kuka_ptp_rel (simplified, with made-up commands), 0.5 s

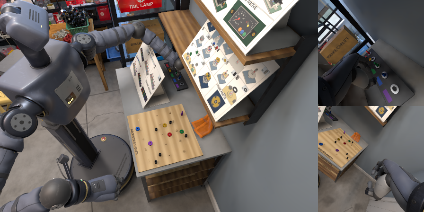R joints 36 77 -19 123 92 -73 -1, 442 -300 352, 0 0 -100, 76 64 0, 11, tips 17 28 107, 17 66 108, 6 43 74, -10 40 66, -21 39 60. L joints 71 63 -101 73 57 -87 136, 462 596 92, -1 7 -100, 42 -90 -7, 26, tips 15 -26 124, 24 -67 125, 6 -67 125, -10 -40 66, -22 -39 60. Torso joints 790. Base. Camera 662 -400 1082, -19 55 -81, 95 31 -1

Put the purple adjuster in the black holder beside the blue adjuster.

R: PTP_REL {A1 0.01, A2 0.14, A3 0.09, A4 0.20, A5 0.08, A6 0.01, A7 0.14}
R: GRIP(11.6)
L: PTP_REL {A1 2.21, A2 -10.66, A3 0.45, A4 6.97, A5 -0.31, A6 -5.67, A7 3.86}
